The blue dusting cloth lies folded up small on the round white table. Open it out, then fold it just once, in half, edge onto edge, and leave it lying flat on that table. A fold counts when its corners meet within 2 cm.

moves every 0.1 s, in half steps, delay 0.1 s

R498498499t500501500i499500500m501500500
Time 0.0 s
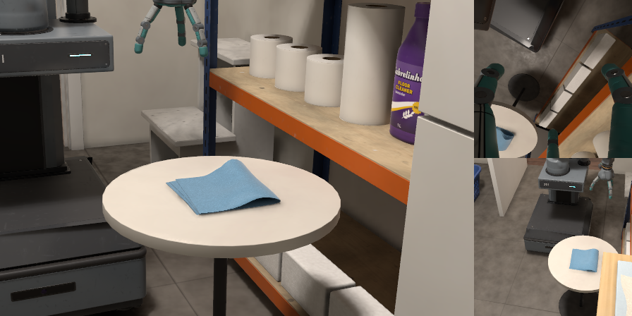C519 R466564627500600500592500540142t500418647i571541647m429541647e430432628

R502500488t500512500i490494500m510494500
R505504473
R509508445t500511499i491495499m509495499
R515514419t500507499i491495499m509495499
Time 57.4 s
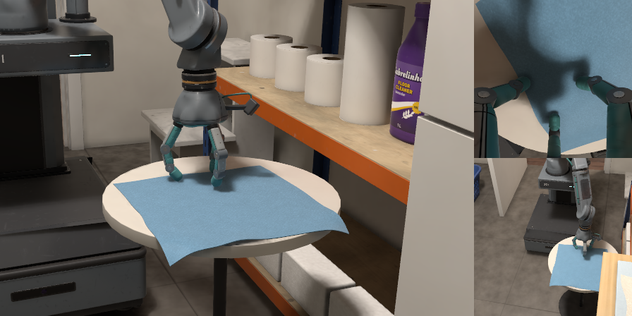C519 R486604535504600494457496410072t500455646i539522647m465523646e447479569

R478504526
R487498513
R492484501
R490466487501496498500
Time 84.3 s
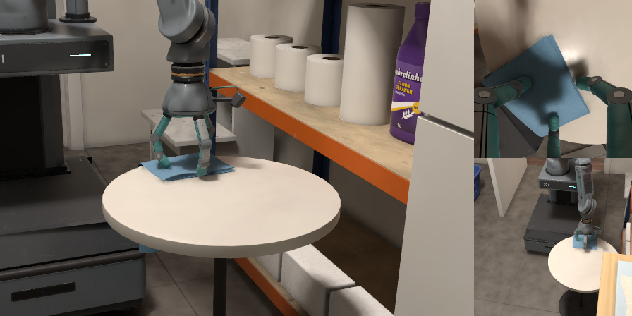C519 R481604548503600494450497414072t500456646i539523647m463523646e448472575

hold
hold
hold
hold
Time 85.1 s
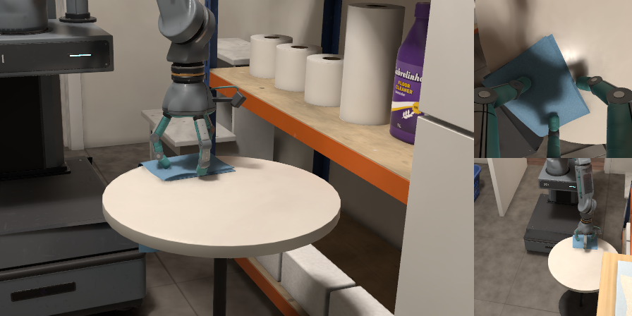C519 R481604548503600494450497414072t500456646i539523647m463523646e448472575

hold
hold
hold
R506504487497500497500
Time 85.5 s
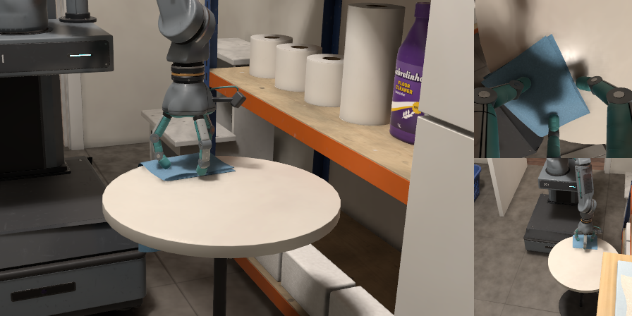C519 R481604548503600494450497414072t500456646i539523647m463523646e448472575

R516504469495500496500
R532504443493502496500
R544504425489502494500
R552504408488500493500
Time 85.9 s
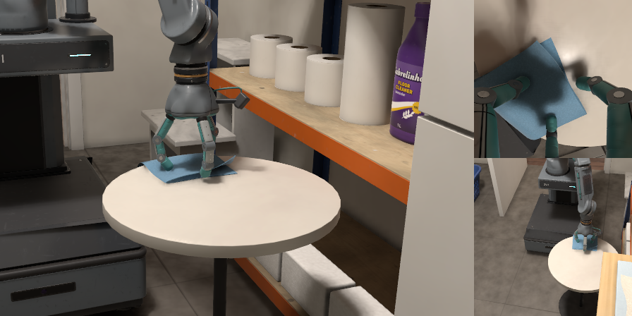C519 R483603543504600492449496414074t500454647i539523647m460521646e448474574

R555504403486500491500
R559502398486500491500
R559504398486500491500
R557502399486500491500
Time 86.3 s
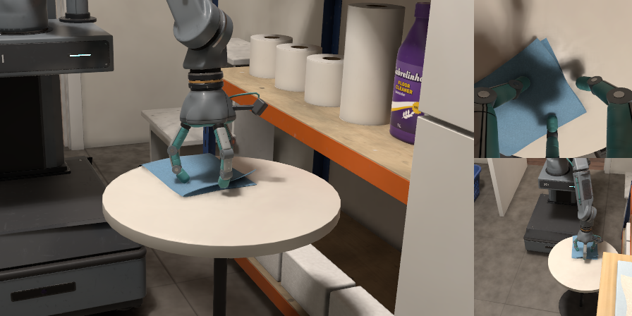C519 R492603528507599487449492414075t500454647i539523647m459520646e448480570

R556504401485500490500
R552504408486500491500
R549504416486500491500
R545504420488500493500
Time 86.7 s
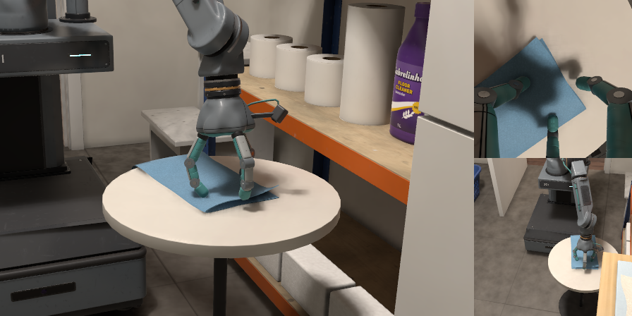C519 R501603512511597480449489415074t500455647i539523647m461522646e449490566

R543504424488500493500
R536504434489500494500
R528504448491500495500
R518504466
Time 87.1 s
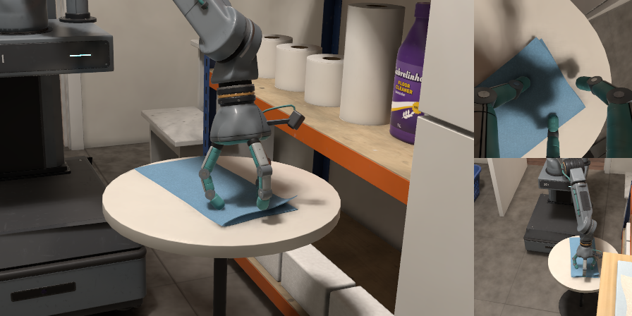C519 R507602501514596475448486416074t500455647i539523647m462522646e449501563

R508502481
R502490494
R497472500
R496448505
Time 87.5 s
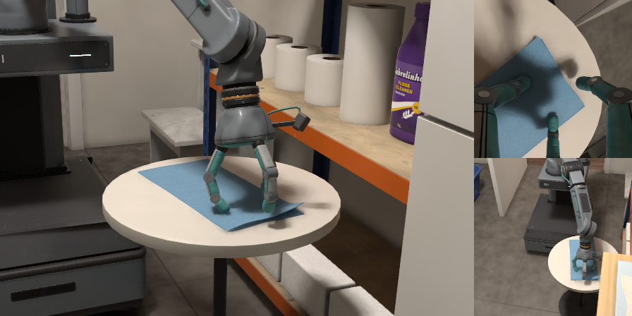C519 R509602498515595474448485416074t500455647i539523647m461523646e449505562

R495430509
R495432509
R495444506
R496464505
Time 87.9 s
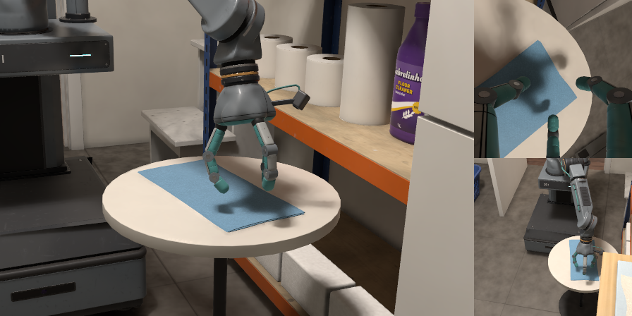C519 R508593499515595473448484416074t500455647i539523647m461523647e448497563

hold
hold
hold
hold
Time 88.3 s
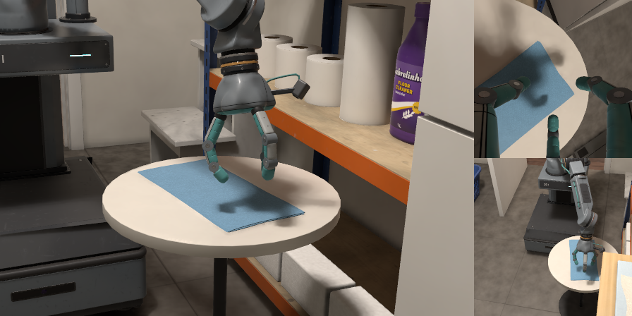C519 R508590499515595473448484416074t500455647i539523647m461523647e448493564

R491486508502500501500t500494500i505503500m495503500
R482474516504500501500t500482500i516509500m485509500
R469454529507500504500t500471500i525514500m475514500
R456438541511500506500t500472501i527515500m473515500
R443422554515500510500t500482500
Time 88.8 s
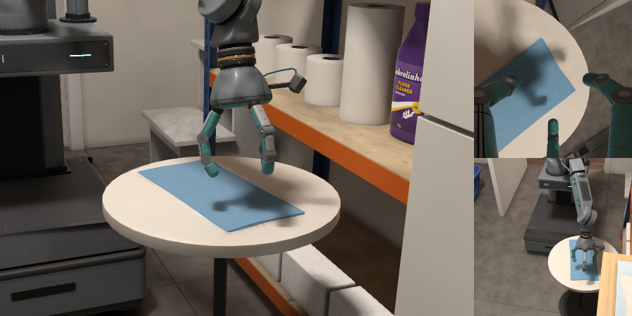C519 R506587501514596475448485416106t500438647i552530648m448530647e447488564

R433408562518500510500i509505499
R427402567519500511500t500495498
R425400568519500511500t500496499
R433410562519500511500t500498500
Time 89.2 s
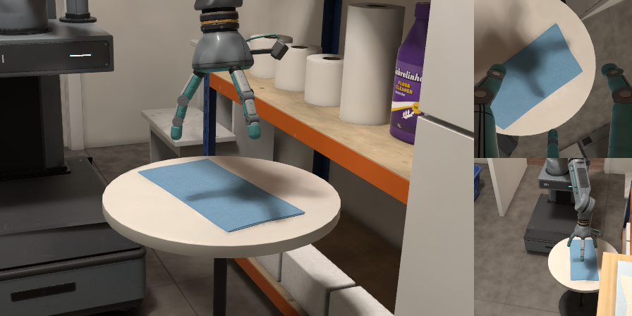C519 R497574510510598483449490415142t500420647i571541647m429541647e441472568

R443422554517500511500
R456440541514500509500t500501500
R467456530
R480474517
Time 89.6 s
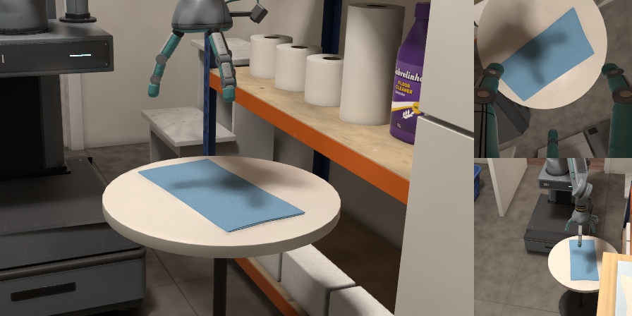C519 R487561520505600491449495414142t500418647i571541647m429541647e436459573

R488486508503500503500
hold
hold
hold
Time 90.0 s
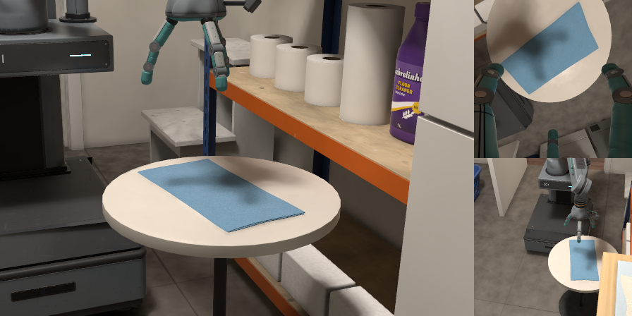C519 R485558522504600494449496414142t500418647i571541647m429541647e434456574

hold
hold
hold
hold
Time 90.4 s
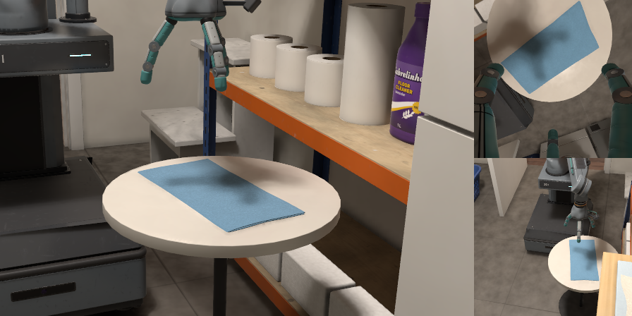C519 R485558522503600494449496414142t500418647i571541647m429541647e434456574

hold
hold
hold
hold
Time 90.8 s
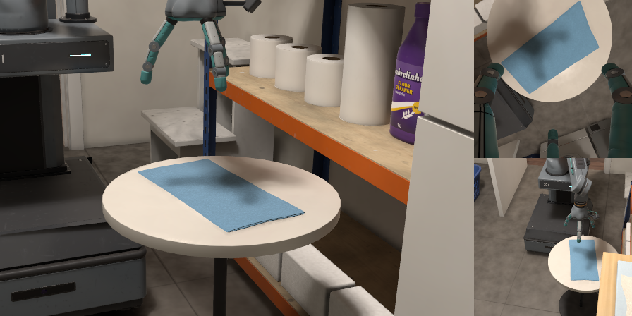C519 R485558522503600494449496414142t500418647i571541647m429541647e434456574

done
